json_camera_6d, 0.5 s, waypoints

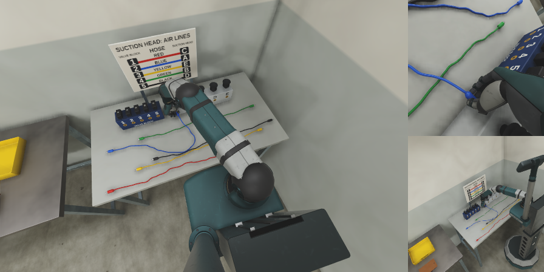R -185 -157 1068, 51 11 85, -77 50 40, 10, tips 16 36 124, 23 61 125, 6 60 124. Base. Head -15 62. Camera 928, 0 -47 -88
{"arm": {"position": [-0.185, -0.157, 1.068], "rotation": [0.384, 0.858, -0.341, -0.770, 0.501, 0.396], "gripper": 0.010, "thumb": [0.016, 0.036, 0.124], "index": [0.023, 0.061, 0.125], "middle": [0.006, 0.060, 0.124]}, "base": [0.000, 0.000, 0.000], "head": [-0.256, 1.086]}

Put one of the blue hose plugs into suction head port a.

{"arm": {"position": [-0.188, -0.163, 1.072], "rotation": [0.383, 0.862, -0.331, -0.774, 0.495, 0.394], "gripper": 0.000, "thumb": [0.018, 0.062, 0.112], "index": [0.021, 0.046, 0.120], "middle": [0.005, 0.049, 0.119]}, "base": [0.000, 0.000, 0.000], "head": [-0.256, 1.086]}
